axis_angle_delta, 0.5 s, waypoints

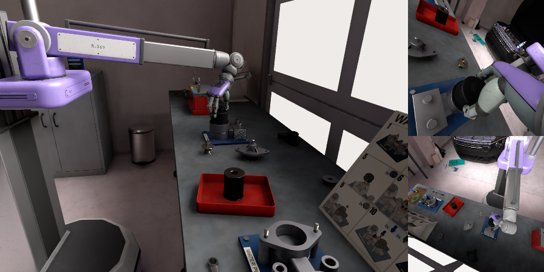R 697 84 120, 0 -1 -100, -70 -71 0, 66, tips 15 6 123, 24 88 123, 6 86 123, -8 29 64, -17 31 56. Camera 596 -965 431, 3 93 -37, 100 -3 0

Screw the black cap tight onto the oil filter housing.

position: 0.0 0.0 -0.1; rotation: 0.05 0.04 1.00 2.5; gripper: 6.7; thumb: 0.0 -0.1 0.0; index: 0.0 0.1 0.0; middle: 0.0 0.1 0.0; ring: 0.0 0.0 -0.1; little: 0.1 0.0 0.1
